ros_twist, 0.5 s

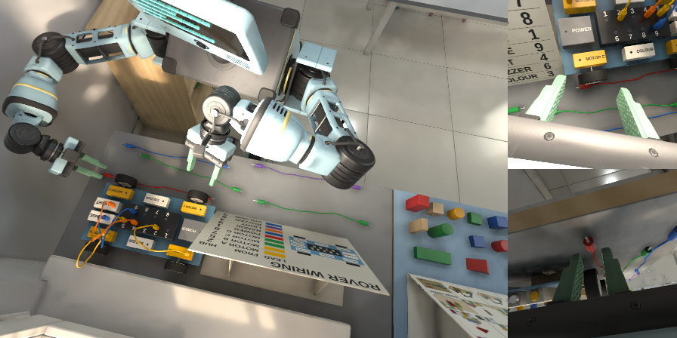R 559 -289 754, -9 70 -71, -99 -13 0, 25. L 500 61 905, 50 -13 -86, -24 -97 0, 65. Base. Camera 713 252 1565, -38 -9 -92, -34 94 5

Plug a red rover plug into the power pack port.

right_twist: {linear: {x: 0.000, y: 0.009, z: -0.033}, angular: {x: 0.00, y: 0.00, z: -0.01}}
right_gripper: {position: 0.025}
left_twist: {linear: {x: 0.000, y: 0.000, z: 0.000}, angular: {x: 0.00, y: 0.00, z: 0.00}}
left_gripper: {position: 0.065}
cmd_vel: {linear: {x: 0.000, y: 0.000}, angular: {z: 0.000}}
